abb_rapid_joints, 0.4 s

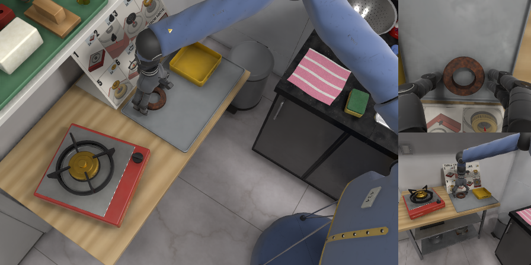R joints 110 24 -124 82 -67 21 65, 899 -181 27, 0 1 -100, 14 99 1, 104, tips 0 -64 177, 15 62 178, -15 62 178. Torso joints 554. Base. Camera 502 388 1262, 14 -38 -91, -90 -43 4
MoveAbsJ [110.5,24.3,-124.2,82.4,-66.5,21.5,65.4], vmax, fine, tool0;
g_MoveTo 103.7;
Set_thumb [0.0,-63.8,177.2];
Set_index [15.2,62.4,178.2];
Set_middle [-15.2,62.5,178.4];
Set_torso [553.9];
Set_base [0.0,0.0,0.0];

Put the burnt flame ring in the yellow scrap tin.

MoveAbsJ [110.4,24.3,-124.2,82.4,-66.5,21.5,65.3], vmax, fine, tool0;
g_MoveTo 91.6;
Set_thumb [0.0,-61.4,177.1];
Set_index [15.2,59.3,178.1];
Set_middle [-15.2,60.6,178.4];
Set_base [-0.2,-0.2,0.0];
